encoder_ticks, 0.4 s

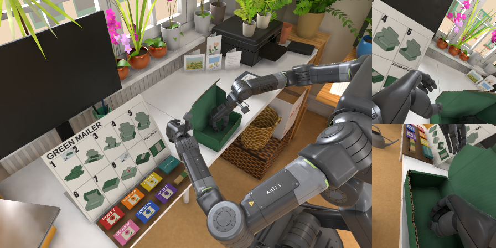R joints 58 20 -74 84 53 -57 9, 497 15 753, -6 -6 -100, 61 79 -9, 8, tips 15 35 124, 21 58 125, 4 58 125, -13 59 121, -28 61 109. L joints 42 58 -53 98 71 -19 71, 559 202 887, 22 -87 -44, -95 -29 11, 37, tips 15 -21 125, 21 -72 125, 4 -73 125, -13 -73 122, -27 -75 109. Torso joints 271. Base. Camera 52 760 1609, 48 -54 -69, -76 -65 -2
2711,2274,1207,3000,2650,1400,2147,8,15,35,124,21,58,125,4,58,125,-13,59,121,-28,61,109,2523,2709,1444,3162,2861,1834,2853,37,15,-21,125,21,-72,125,4,-73,125,-13,-73,122,-27,-75,109,271,0,0,2048

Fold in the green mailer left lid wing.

2706,2271,1201,2991,2644,1402,2147,15,15,35,125,21,70,128,4,59,125,-13,59,122,-28,61,109,2504,2643,1484,3175,2710,1780,2966,27,15,-25,124,21,-71,125,4,-70,125,-13,-70,122,-28,-73,109,271,0,0,2048
